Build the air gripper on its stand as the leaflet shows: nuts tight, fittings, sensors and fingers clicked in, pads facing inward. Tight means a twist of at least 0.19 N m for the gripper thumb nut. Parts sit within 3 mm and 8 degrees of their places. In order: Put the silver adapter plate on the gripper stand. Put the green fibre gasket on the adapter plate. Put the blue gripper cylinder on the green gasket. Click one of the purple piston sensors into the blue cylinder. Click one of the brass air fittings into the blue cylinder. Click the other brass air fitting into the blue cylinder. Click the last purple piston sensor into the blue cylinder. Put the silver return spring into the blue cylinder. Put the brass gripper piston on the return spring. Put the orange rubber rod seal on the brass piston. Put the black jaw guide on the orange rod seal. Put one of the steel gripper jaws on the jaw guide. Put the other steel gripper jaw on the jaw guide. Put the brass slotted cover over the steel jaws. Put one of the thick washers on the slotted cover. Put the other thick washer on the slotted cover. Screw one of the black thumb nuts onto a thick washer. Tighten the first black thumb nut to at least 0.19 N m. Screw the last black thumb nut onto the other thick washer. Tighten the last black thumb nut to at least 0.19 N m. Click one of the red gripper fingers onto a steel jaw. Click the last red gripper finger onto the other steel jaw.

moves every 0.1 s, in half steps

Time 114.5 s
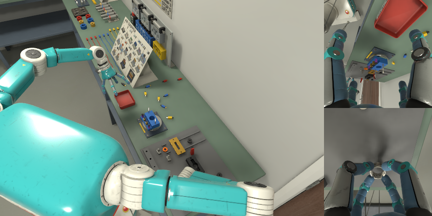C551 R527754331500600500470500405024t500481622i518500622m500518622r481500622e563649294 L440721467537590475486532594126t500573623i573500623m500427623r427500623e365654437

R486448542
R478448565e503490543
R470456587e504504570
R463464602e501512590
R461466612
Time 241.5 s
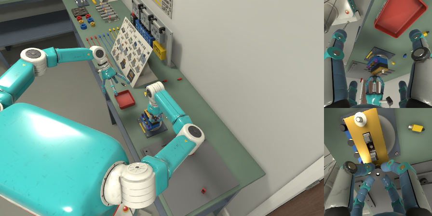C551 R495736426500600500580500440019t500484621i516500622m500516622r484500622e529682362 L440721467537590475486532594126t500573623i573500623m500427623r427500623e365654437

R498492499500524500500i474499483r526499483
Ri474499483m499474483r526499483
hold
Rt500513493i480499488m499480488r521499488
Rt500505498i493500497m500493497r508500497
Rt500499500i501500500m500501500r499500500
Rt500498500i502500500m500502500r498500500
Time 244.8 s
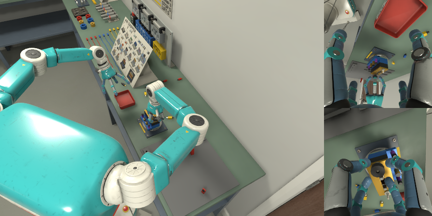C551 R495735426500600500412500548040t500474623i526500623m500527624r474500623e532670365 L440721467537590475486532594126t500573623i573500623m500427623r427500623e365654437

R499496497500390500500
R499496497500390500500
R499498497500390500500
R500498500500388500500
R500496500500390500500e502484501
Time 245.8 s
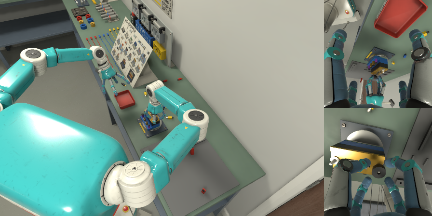C551 R495735426500600500499500400040t500474623i526500623m500527624r474500623e532665366 L440721467537590475486532594126t500573623i573500623m500427623r427500623e365654437

R499496497500396500500
R501496498500434500500
R501496498
hold
hold
R499502497t500505500i495500500m500494500r506500500
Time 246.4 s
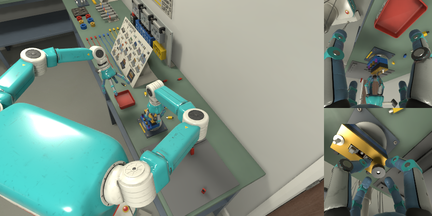C551 R495734426500600499538499407040t500474623i526500623m500527624r474500623e532664366 L440721467537590475486532594126t500573623i573500623m500427623r427500623e365654437

R499506497
Rt500505500i495500500m500494500r506500500e500496500
R499502497500506500500t500505500i495500500m500494500r506500500
R500502496500546500500t500501500i498500500m500497499r502500499
R500502496500588500500t500506497i491500496m500489495r510500495
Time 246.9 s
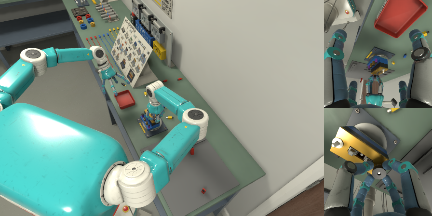C551 R495735426500600500524500403026t500481623i520500623m500520624r481500623e532664366 L440721467537590475486532594126t500573623i573500623m500427623r427500623e365655437

R502502496498606499500t500513493i480500489m500478488r520500489
R499498497500610500500t500519489i472500482m500471481r528500482
R499496497500612500500t500519490i471500482m500470481r529500481e500504500
R498496499500610500500t500518490i472500482
R498496499500610500500t500513494i480500489m500478488r521500488
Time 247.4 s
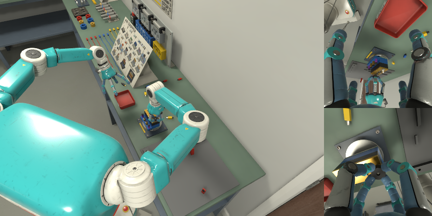C551 R495736426500600500430500428019t500484621i517500622m500517622r484500621e532666366 L440721467537590475486532594126t500573623i573500623m500427623r427500623e365655437

R498496499500610500500t500512494r520500489
R496498498500610500500i480500489
R496500498500610500500m500479488
R496500498500610500500t500514492i478500487m500477486r522500487e497504501
R496500498500610500500t500516491i476500486m500475485r524500485
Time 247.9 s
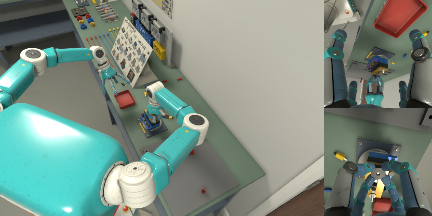C551 R495736426500600500403500523020t500484622i517500622m500517622r484500622e532669365 L440721467537590475486531594126t500573623i573500623m500427623r427500623e365655437

R496498500500610500500t500517490i474500484m500473483r526500484
R497498501500610500500
R497500501500610500500
R497500501500610500500
R497498501500612500500
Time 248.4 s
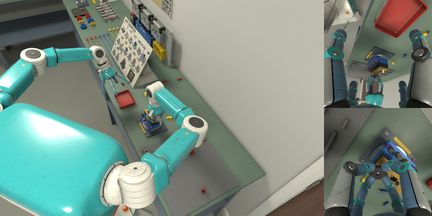C551 R495736426500600500470500595019t500484622i517500622m500516622r484500622e531672364 L440721467537590476486531594126t500573623i573500623m500427623r427500623e365655437

R498498499502612501500i475500485m500474484e499512497
R498498499502610501500
R497498501500610500500
R497498501500610500500
R497498501502610501500
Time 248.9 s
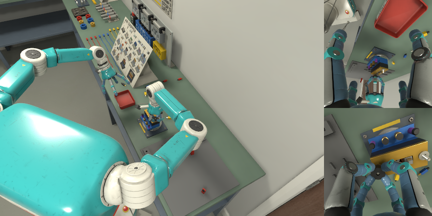C551 R495736426500600500567500574020t500484622i517500622m500516622r484500622e531676363 L440721467537590475486531594126t500573623i573500623m500427623r427500623e365655437

R497498501502610501500e498512495
R497498501500610500500t500516491i476500486m500475484
R497498501500610500500
R497498501500610500500
R497498501500610500500
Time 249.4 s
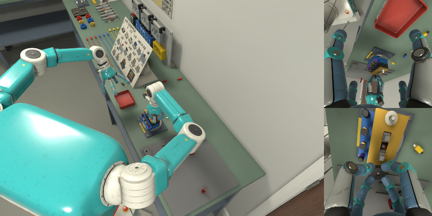C551 R495736426500600499598500481020t500484622i517500622m500517622r484500622e529681362 L440721467537590476486531594126t500573623i573500623m500427623r427500623e365655437

R497498501500604500500e493516497
R497498501501566498500
hold
Ri477500486r525500484
R498498499502500501500
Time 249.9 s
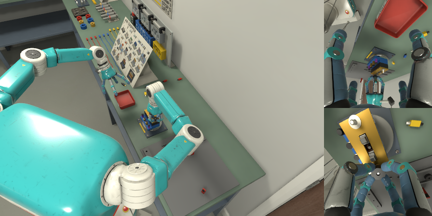C551 R495736426500600499577499436020t500484622i517500622m500517622r484500622e528683362 L440721467537590475486531594126t500573623i573500623m500427623r427500623e365655437

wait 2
R497498501500498500500t500512494i482500491m499480490r519500490
Rt500504498i494500497m500493497r507500497
Rt500499500i501500500m500501500r499500500
Rt500498500i502500500m500502500r498500500
Rt500497500i503500500m500502500r497500500
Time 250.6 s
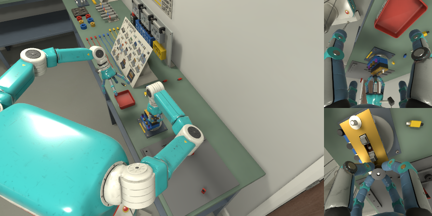C551 R495736426500600500577500436024t500482622i519500622m500519623r482500622e528683362 L440721467537590476486531594126t500573623i573500623m500427623r427500623e365655437

R498496499t500496500i504500500m500503500r497500500
Rt500494500i506500500m500506499r493500500
Rt500494501i506500501m500506500
R501498498r495500501
Rt500497501
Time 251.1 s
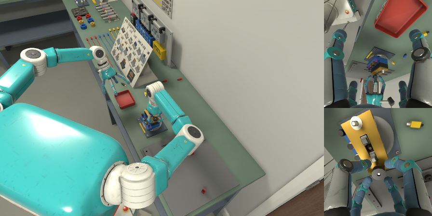C551 R495736426500600500577500436037t500475622i525500623m500526623r475500623e528683362 L440721467537590475486532594126t500573623i573500623m500427623r427500623e365655437

hold
R499494497i501500500
R499490497500492500500
R501490498500454500500
R501494498500414500500
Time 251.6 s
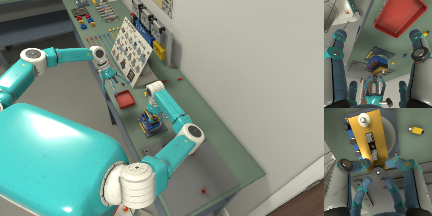C551 R495735426500600500590500456040t500474623i526500623m500527623r474500623e529682362 L440721467537590475486532594126t500573623i573500623m500427623r427500623e365655437

R501496498500394500500
R501496498500390500500
R499498497500390500500e506478505
R499498497500390500500
R500496500500390500500
